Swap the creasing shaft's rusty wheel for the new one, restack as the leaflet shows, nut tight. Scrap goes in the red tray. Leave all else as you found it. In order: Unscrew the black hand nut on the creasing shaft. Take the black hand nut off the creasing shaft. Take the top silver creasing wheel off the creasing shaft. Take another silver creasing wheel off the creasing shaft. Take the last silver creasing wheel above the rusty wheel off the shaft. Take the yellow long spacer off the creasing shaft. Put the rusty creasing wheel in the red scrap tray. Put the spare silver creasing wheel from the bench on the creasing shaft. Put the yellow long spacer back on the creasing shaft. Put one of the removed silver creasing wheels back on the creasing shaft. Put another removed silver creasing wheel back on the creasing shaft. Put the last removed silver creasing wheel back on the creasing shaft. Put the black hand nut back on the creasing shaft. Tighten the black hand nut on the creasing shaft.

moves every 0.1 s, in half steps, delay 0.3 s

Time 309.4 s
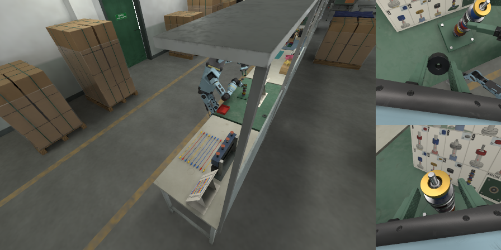C544 R696819775583555507508500400067e610816712 L701800822516588454406500465038e681768921

hold
R500500500500500500460
R500500500500500500460
R500500500500500500490
R500500500500500500490
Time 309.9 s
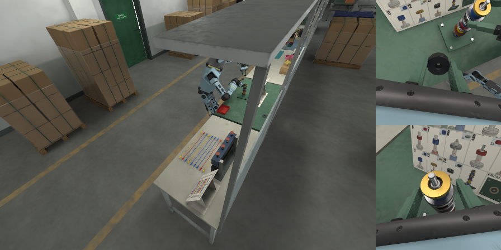C544 R697819775583555507508500400059e610816712 L701800822516588454406500465038e681768921

R500500500500500500490
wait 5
R500496500
R500492500
R500488500
R500488500
R500488500
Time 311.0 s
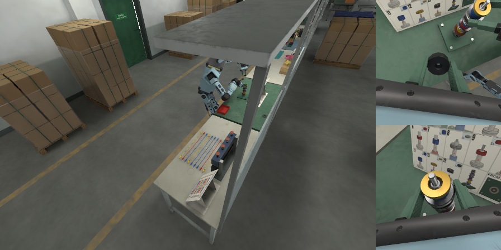C544 R697819775583555507508500400057e610816712 L701800822516588455406499465038e681768921

R498488499501500498500
R498490499
hold
hold
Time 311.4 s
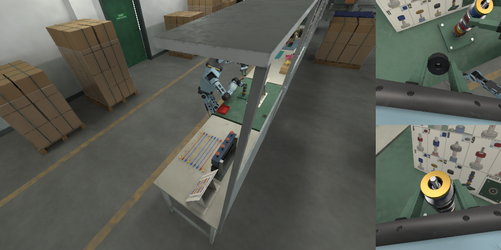C544 R697817775583555507509500400057e611815712 L701800822516588454406500465038e681768921

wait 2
R502496501
R502492501
R502484501
R502478501
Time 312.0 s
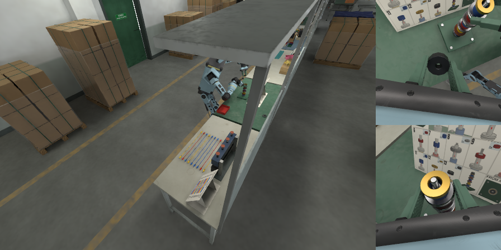C544 R697816775583555507509500400056e611815712 L701800822516588454406500465038e681768921

R502474501
R502472501
R502472501
R502470501
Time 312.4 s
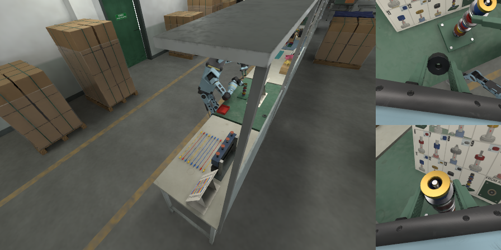C544 R697813775583555507509500400056e613813712 L701800822516588454406500465038e681768921

R502470501
R499470502e511492506
R497470501
R496470499
